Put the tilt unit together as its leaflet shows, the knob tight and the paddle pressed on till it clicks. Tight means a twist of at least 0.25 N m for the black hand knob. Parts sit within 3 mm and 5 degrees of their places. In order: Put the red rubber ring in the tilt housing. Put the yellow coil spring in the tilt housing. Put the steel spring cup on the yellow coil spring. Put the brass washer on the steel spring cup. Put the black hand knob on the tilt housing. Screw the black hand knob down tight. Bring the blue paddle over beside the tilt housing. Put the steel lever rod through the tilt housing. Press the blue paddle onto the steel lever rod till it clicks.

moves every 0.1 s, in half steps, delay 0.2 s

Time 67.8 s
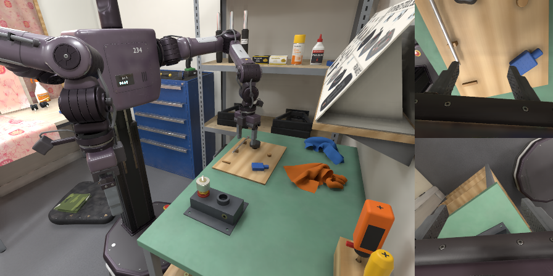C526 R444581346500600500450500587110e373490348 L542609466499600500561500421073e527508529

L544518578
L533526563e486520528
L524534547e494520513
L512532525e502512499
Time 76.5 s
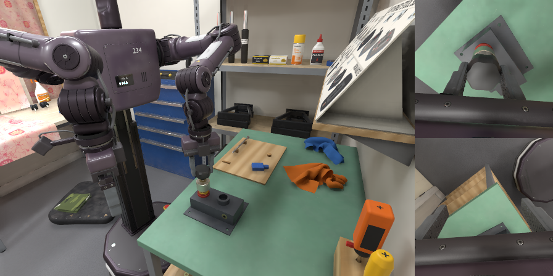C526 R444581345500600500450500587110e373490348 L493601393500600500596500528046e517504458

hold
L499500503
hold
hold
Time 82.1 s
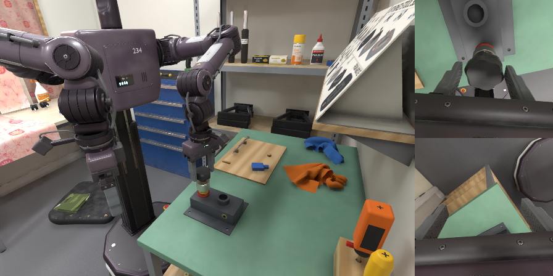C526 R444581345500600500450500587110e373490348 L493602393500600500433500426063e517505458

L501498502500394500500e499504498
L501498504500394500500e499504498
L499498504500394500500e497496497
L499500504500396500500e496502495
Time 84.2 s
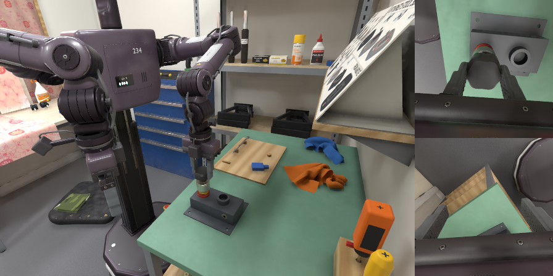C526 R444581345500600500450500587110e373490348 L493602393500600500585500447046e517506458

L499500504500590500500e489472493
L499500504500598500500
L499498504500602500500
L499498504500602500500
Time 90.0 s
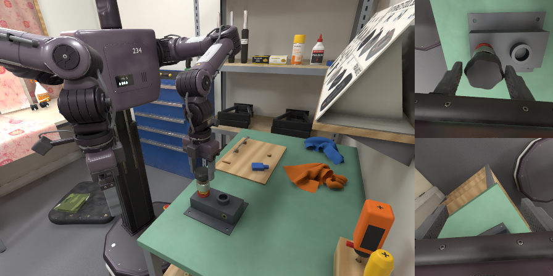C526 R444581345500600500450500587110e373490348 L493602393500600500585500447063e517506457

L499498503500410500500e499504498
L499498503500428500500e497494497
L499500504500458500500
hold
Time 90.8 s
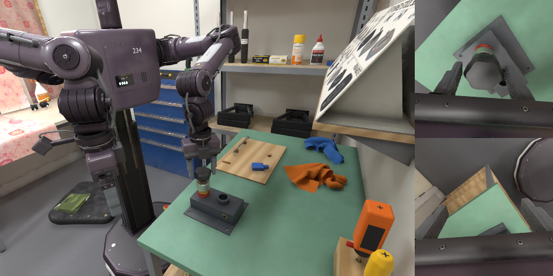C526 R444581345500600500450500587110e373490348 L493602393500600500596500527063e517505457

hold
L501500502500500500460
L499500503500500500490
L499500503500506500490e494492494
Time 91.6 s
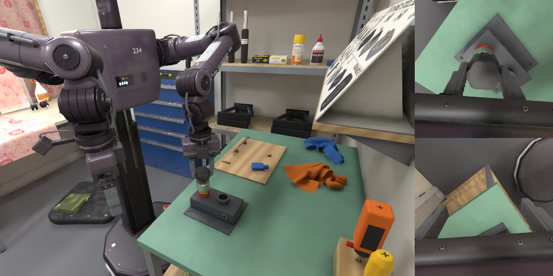C526 R444581345500600500450500587110e373490348 L493602393500600500599500511046e516504457

L499500503500602500500
L499500503500602500500
L499500503500602500500e482474489
L498498501500604500500
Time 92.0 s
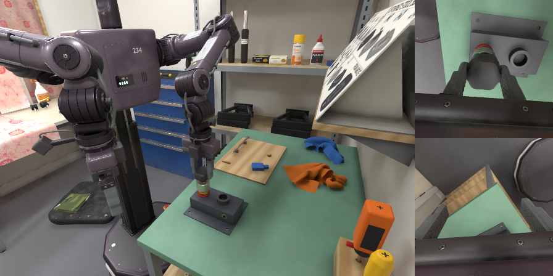C526 R444581345500600500450500587110e373490348 L493602393500600500582500442046e514498456

L496498501500602500500
L497498503500602500500e477470488
L497498503500604500500e485482492
L497498503500602500500e491496492
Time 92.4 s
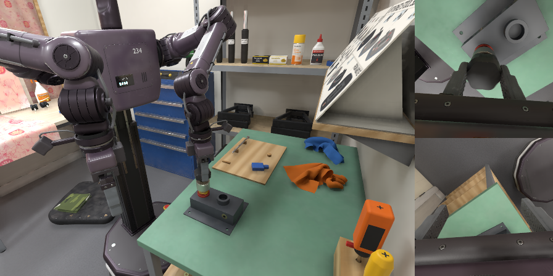C526 R444581345500600500450500587110e373490348 L493602393500600500517500402046e510492454

L497498503500602500500e499504496
L497500505500602500500e501506497
L497500505500602500500e496502495
L497500505500602500500e496502495
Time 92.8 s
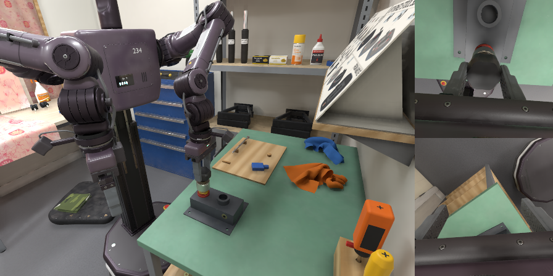C526 R444581345500600500450500587110e373490348 L493603393500600500443500418046e508489454

L499500504500604500500e501508496
L499500504500604500500e504510499
L499500504500602500500e496504495
L501500504500602500500e496504495
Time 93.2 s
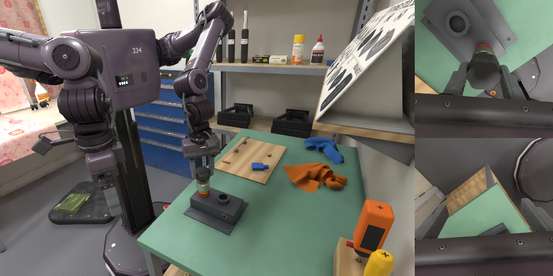C526 R444581345500600500450500587110e373490348 L493603393500600500401500483046e508489453

L501500504500602500500e501508496
L501500504500602500500e498506494
L501500504500602500500e496502495
L501500504500602500500e499504496
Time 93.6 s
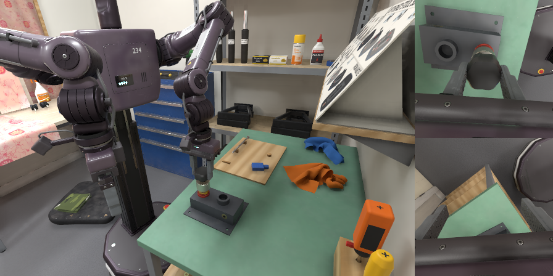C526 R443581345500600500450500587110e373490348 L493603393500600500418500557046e508489454

L501500504500602500500e496502495
L501500504499600498500
L501500504499590498500
L501500502499572498500
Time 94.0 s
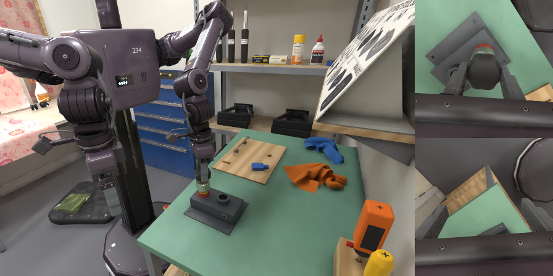C526 R444581345500600500450500587110e373490348 L493603393500600500481500598046e508489453

L501498502499542498500
hold
hold
hold
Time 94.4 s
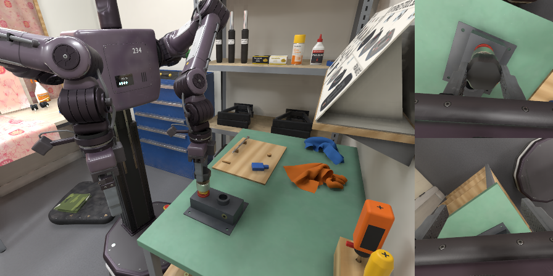C526 R444581345500600500450500587110e373490348 L493603393500600500525500597046e505485452

L501498502499500498517
hold
hold
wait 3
L499500504500496500500
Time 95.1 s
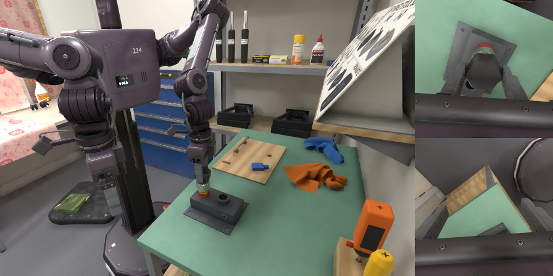C526 R444581345500600500450500587110e373490348 L493603393500600500525500597059e504485452

L499500504500470500500
L501498504500440500500
L499498503500418500500
L499500503500404500500
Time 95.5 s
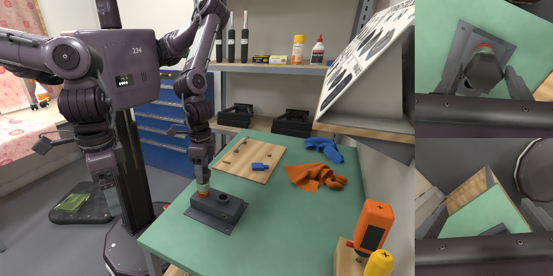C526 R444581345500600500450500587110e373490348 L493603393501600500516500599063e505486452

L499500504498398501500
L501500504498398501500
L499500503500398500500
L499500503500398500500
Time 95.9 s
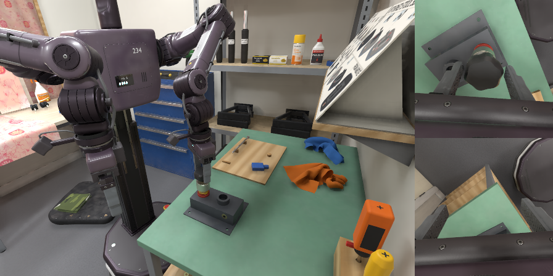C526 R444581345500600500450500587110e373490348 L493603393500600500449500586063e510492454

L501500502500398500500
L501498502500398500500
L499498504500398500500e506526500
L499500504500398500500
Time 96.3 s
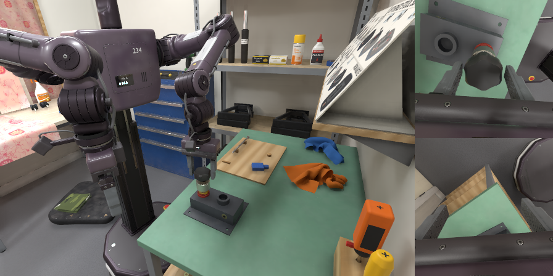C526 R444581345500600500450500587110e373490348 L493603393500600500403500525063e514499456

L499498503499398498500
L501498502499398498500e504522501
L501498502500398500500e499506498
L499498503500398500500e499504498
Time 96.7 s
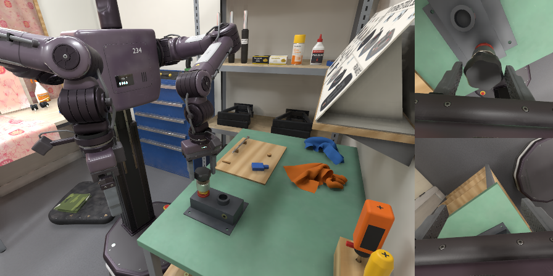C526 R444581345500600500450500587110e373490348 L493603393500600500414500449063e516505457

L499498503500398500500e499504498
L499498503500398500500e499504498
L499500503500398500500e496500495
L499500504500398500500e499504498
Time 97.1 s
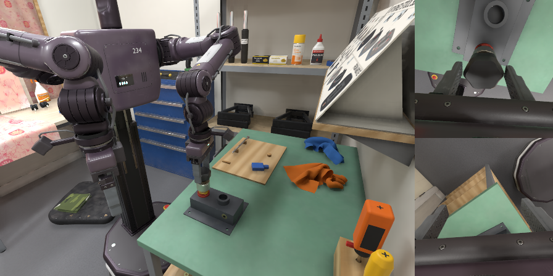C526 R444581345500600500450500587110e373490348 L493603393500600500474500403063e517506457

L499498504500398500500e500500500
L499498504500398500500e497496497
L501498502500398500500e496500495
L501498502500398500500e496500495
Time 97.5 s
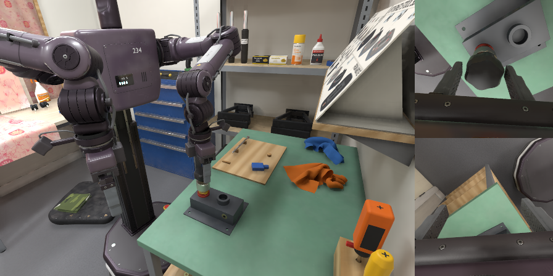C526 R444581345500600500450500587110e373490348 L493603393500600500550500413063e517506457

L501500502500398500500e499504498
L499500503499400498500e499504498
L499500503500410500500e496502495
L499500503500428500500
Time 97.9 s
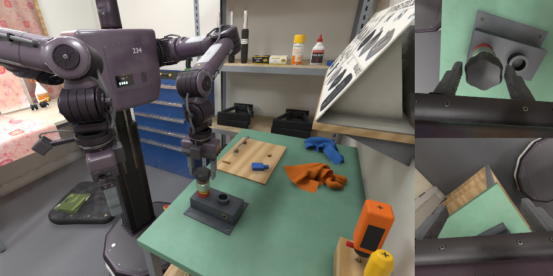C526 R444581345500600500450500587110e373490348 L493603393500600500596500473063e517506457

L499498503498458501500
hold
hold
L501500504500500500460
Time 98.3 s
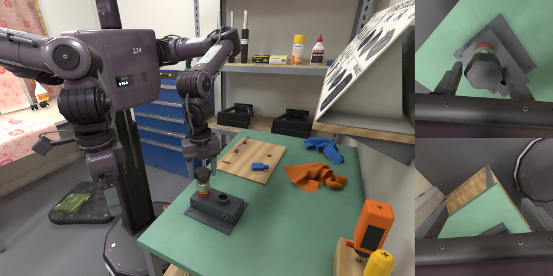C526 R444581345500600500450500587110e373490348 L493603393500600500597500526063e517507458

L501500502500500500460
L499500503500500500460
hold
L499498504500502500460
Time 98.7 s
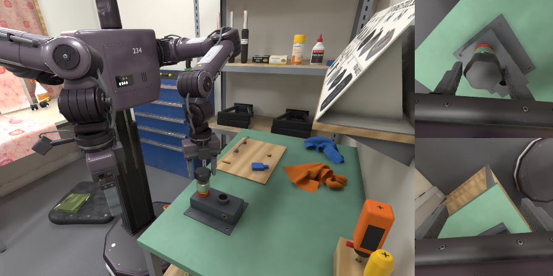C526 R444581345500600500450500587110e373490348 L493603393500600500596500527063e517507458

L499498503500502500460
L499498503500506500490
L499498503500530500490
L499498503500560500490e491480492
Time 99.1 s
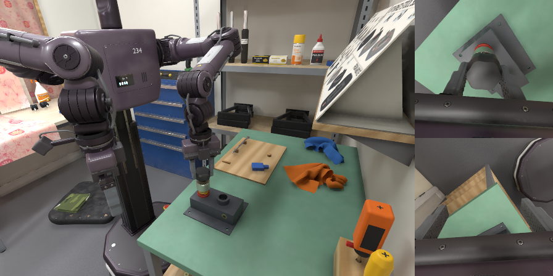C526 R444581345500600500450500587110e373490348 L493603393500600500597500526046e517507458

L499498503500582500500
L499498503500596500500
L499498503500602500500
L499498503500602500500e484468488
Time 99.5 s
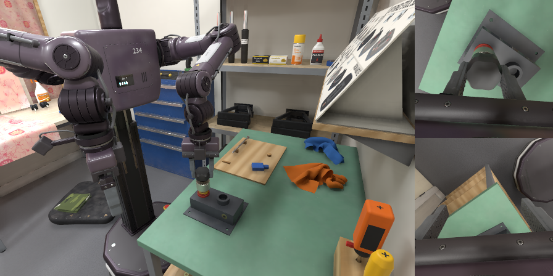C526 R444581345500600500450500587110e373490348 L493603393500600500599500486046e516504457

L501498502500602500500
L501498502500604500500
L501496502500604500500
L501496502500602500500e477470488
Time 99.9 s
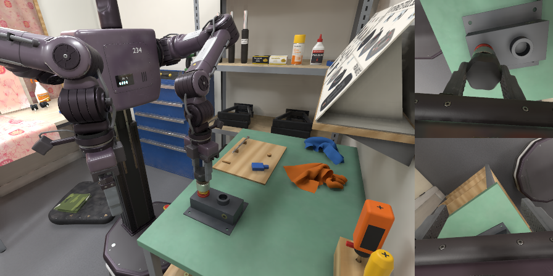C526 R444581345500600500450500587110e373489348 L493603393500600500561500421046e513497455

L501496502500602500500
L501498502500602500500e487484494
L501498502500602500500e492492494
L501496502500604500500e494498496
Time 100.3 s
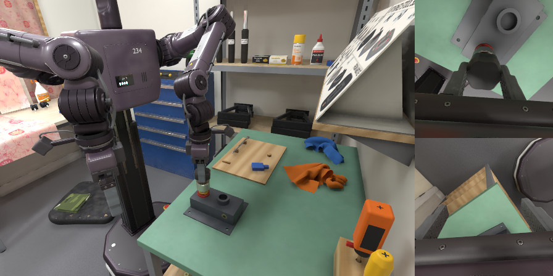C526 R444581345500600500450500587110e373490348 L493603393500600500487500401046e509491454

L501496502500604500500e499504498
L501496502500602500500e499502498
L499496503500602500500e496500495
L499496503500602500500e499502498
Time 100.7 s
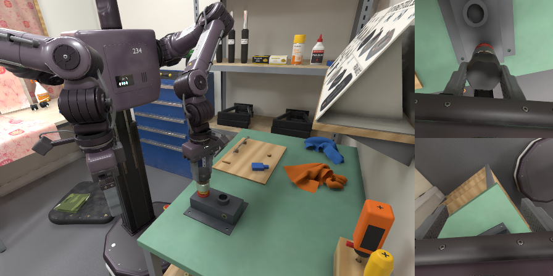C526 R444581345500600500450500587110e373490348 L493603393500600500420500439046e508490453

L499496503500604500500e497500497
L499496503500604500500e496500495
L499496503500602500500e499504496
L499496503500602500500e502506499
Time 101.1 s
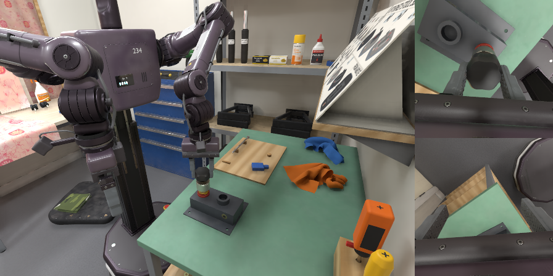C526 R444581345500600500450500587110e373490348 L493603393500600500401500513046e508490453

L499496503500602500500e497500497
L499496503500604500500e497500497
L499496503500604500500e499504498
L499496503500600500500e497500497
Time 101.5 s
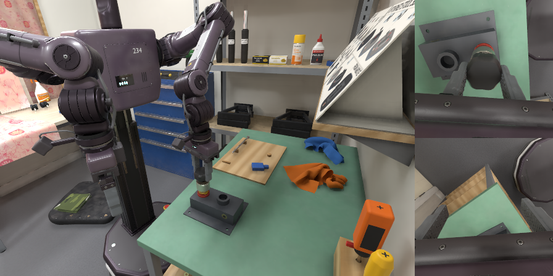C526 R444581345500600500450500587110e373490348 L493603393500600500439500579046e508490453

L499496503500590500500
L499496504500574500500
L499496504500542500500
L499496504500514500500
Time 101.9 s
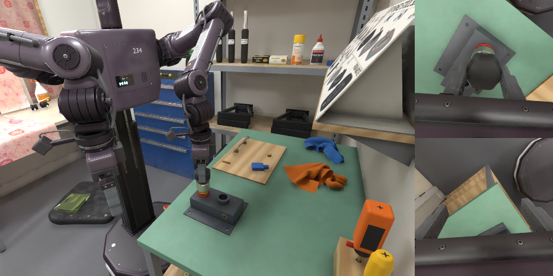C526 R444581345500600500450500587110e373490348 L493603393500600500509500600046e507488453

hold
hold
hold
L499496504500500500517
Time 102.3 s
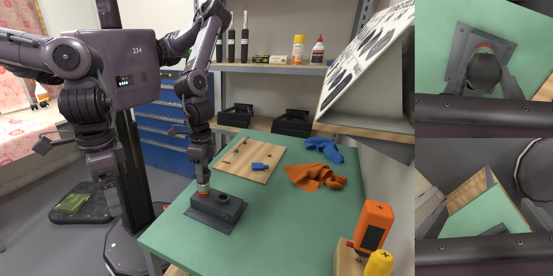C526 R444581345500600500450500587110e373490348 L493603393500600500528500596046e506487452

hold
hold
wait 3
L501500502500494500500
L501500502500470500500
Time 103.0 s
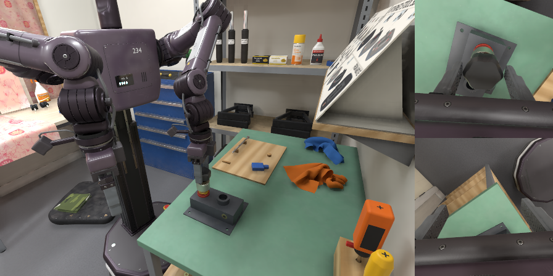C526 R444581345500600500450500587110e373490348 L493603393500600500528500596063e506487453

L499498503500440500500
L499498504500418500500
L499500504500404500500
L499500504500398500500
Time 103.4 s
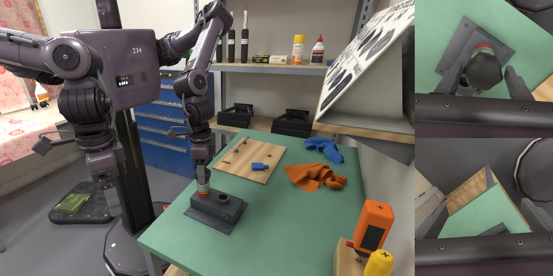C526 R444581345500600500450500587110e373490348 L493603393500600500497500600063e508489453

L501498502500398500500
L501498502497398499500
L499498503499398498500
L499498503500398500500
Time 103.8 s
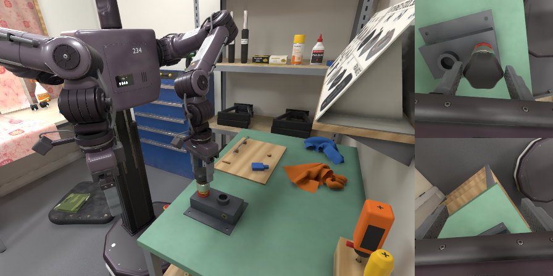C526 R444581345500600500450500587110e373490348 L493603393500600500428500569063e512495455

L499498503500398500500
L499500503500398500500
L499500503498398501500e508526504
L501498502498398501500
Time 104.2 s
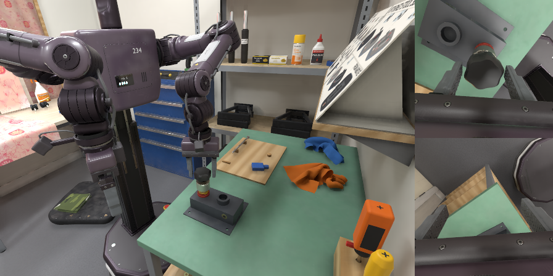C526 R444581345500600500450500587110e373490348 L493603393500600500400500498063e516502457

L501498502500398500500e499504498
L499498503500398500500e496500495
L497498503500398500500e496500495
L499498504500398500500e499506498
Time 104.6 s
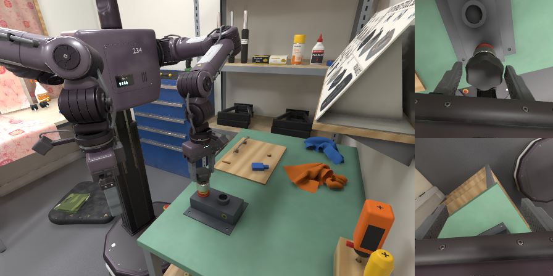C526 R444581345500600500450500587110e373490348 L493603393500600500430500428063e517506458

L501498502500398500500e496500495
L501500502500398500500e496500495
L501498502500398500500e496500495
L499498504500398500500e499506498
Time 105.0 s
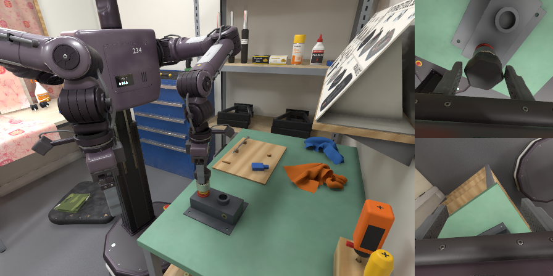C526 R444581345500600500450500587110e373490348 L493603393500600500501500400063e517506458

L499498504500398500500e500500500
L499500504500398500500e497496497
L501498502500398500500e496500495
L499498503500398500500e499502498
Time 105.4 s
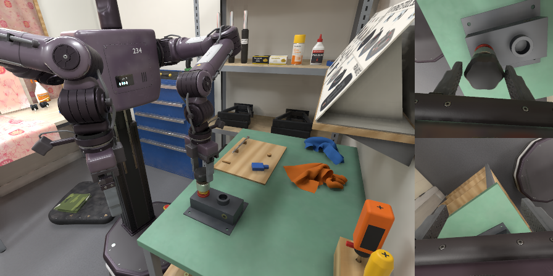C526 R444581345500600500450500587110e373490348 L493603393500600500571500430063e517506458

L499500504500400500500e499504498
L501500504500410500500
L501498502500426500500e496500495
L501498502500458500500
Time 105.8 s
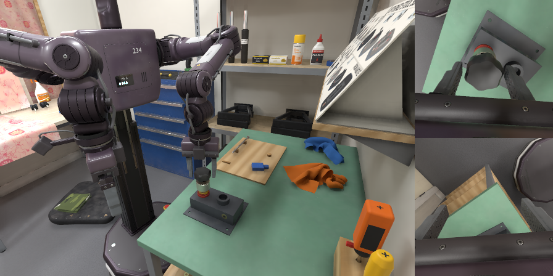C526 R444581345500600500450500587110e373490348 L493603393500600500600500498063e517506457

L499498503
hold
L499498504498500501460
L499498504498500501460
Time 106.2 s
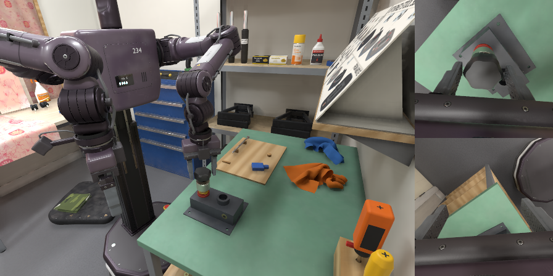C526 R444581345500600500450500587110e373490348 L493603393500600500597500524063e517506457

L501500502500500500460
hold
L499498503
L499498504500500500460
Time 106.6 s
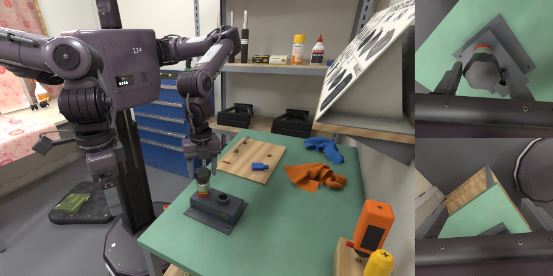C526 R444581345500600500450500587110e373490348 L493603393500600500597500524062e517506458

L501498504500500500490
L501498504500500500490
L501498504500506500490
L501498504500530500500e494490494
L501498504500560500500
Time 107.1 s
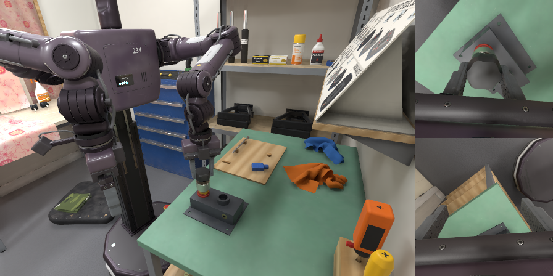C526 R444581345500600500450500587110e373490348 L493603393500600500597500524046e517506458

L501498504500582500500
L501498504500596500500e486472490
L501498504500602500500
L501498504500602500500
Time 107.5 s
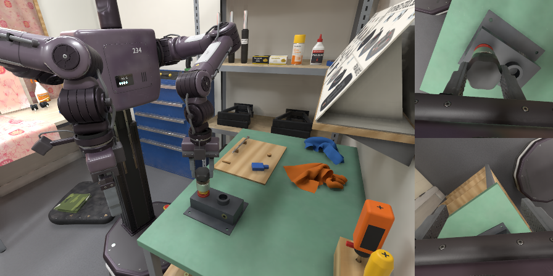C526 R444581345500600500450500587110e373490348 L493603393500600500599500484046e516503457

L501498504500602500500e482470489
L501498504500602500500
L501498504500600500500
L501498504500600500500e477472488
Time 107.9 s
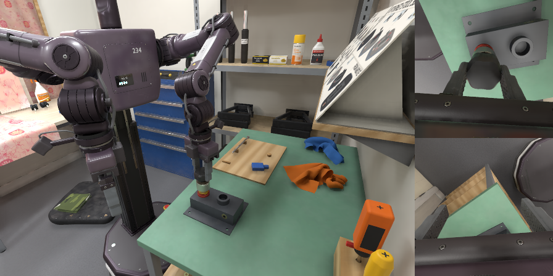C526 R444581345500600500450500587110e373490348 L493603393500600500559500420046e513496455

L501498504500602500500e482478491
L501498504500602500500e492492494
L499498504500602500500e497500497
L499498504500602500500e497502497
